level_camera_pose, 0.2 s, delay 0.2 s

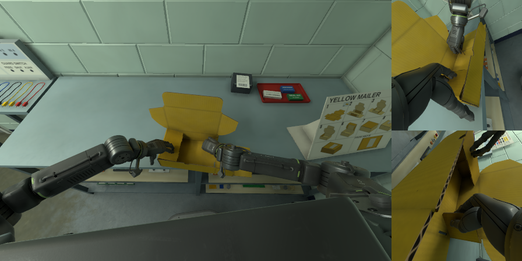R 71 627 320, 21 86 47, -89 -4 46, 0, tips 13 33 104, 18 43 106, 5 42 103, -10 40 101, -23 40 92. L -140 578 252, 5 100 4, -83 7 -55, 81, tips 13 11 103, 17 -86 105, 4 -90 105, -10 -90 102, -24 -88 86. Base. Head -7 56. Camera 1459, 0 83 55, 100 0 0
R518657330521586547411496546000t500500500i500500500m500500500r500500500l500500500 L465645313505600504417507445081t500500500i500500500m500500500r500500500l500500500 B500500500 E500500

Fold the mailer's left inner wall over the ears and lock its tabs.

R518660330521586546411497546000t506535478i497478488m499492495r500497499 L463646318509600502404509473080t500498501i500499500m499510501r500502500l500500501
